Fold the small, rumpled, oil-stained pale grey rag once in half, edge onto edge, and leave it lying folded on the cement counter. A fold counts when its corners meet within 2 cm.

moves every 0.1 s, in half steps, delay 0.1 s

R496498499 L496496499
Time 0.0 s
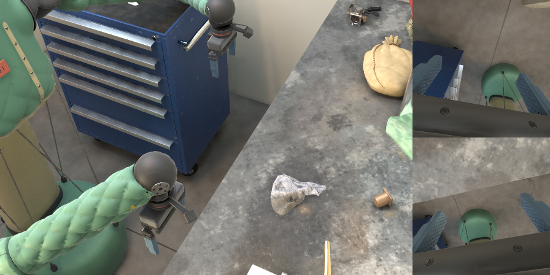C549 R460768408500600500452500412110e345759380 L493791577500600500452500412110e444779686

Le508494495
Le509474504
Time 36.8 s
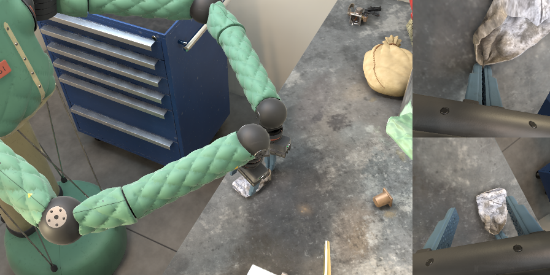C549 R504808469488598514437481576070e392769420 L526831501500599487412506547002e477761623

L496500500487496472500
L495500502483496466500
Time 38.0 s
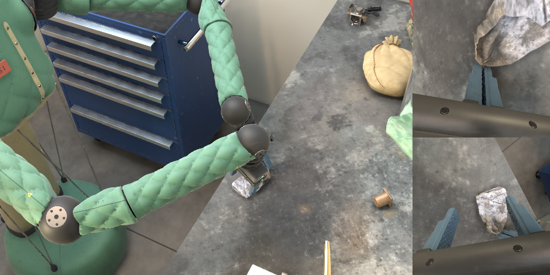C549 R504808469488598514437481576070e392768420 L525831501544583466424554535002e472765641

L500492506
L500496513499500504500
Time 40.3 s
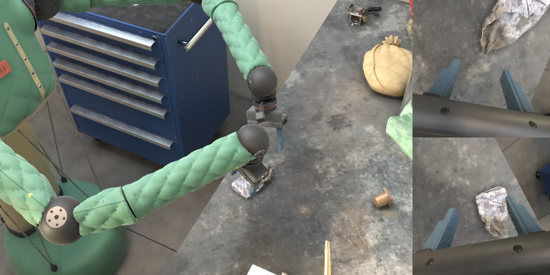C549 R504808469488598514437481576070e392769420 L527817508510591460411526538060e473757647

hold
hold
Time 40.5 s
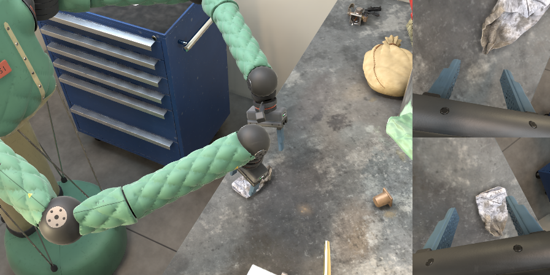C549 R504808469488598514437481576070e392769420 L527817508510591460411526538060e473757647

done
